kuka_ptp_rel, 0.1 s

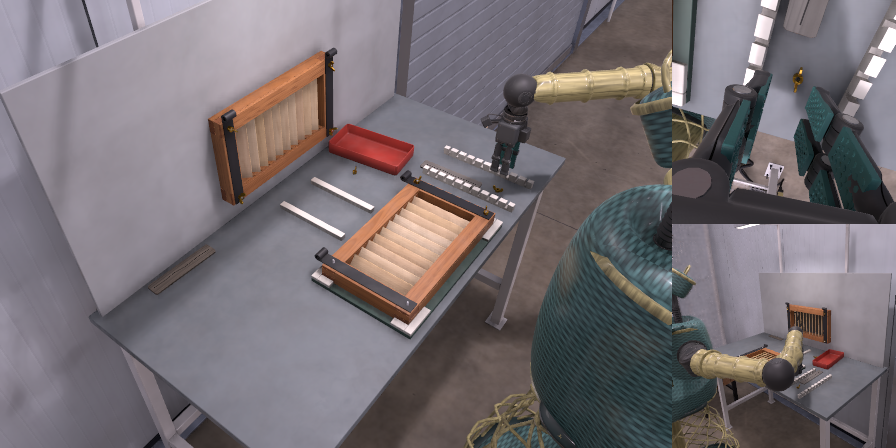R joints 112 71 71 125 -81 -87 -140, 576 -337 101, -3 4 -100, 21 -98 -4, 32. Torso joints 598. Base. Camera -108 895 1127, 55 -48 -69, -66 -75 0

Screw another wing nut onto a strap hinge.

PTP_REL {A1 -0.32, A2 0.11, A3 -0.50, A4 -0.05, A5 -1.00, A6 0.30, A7 -1.17}
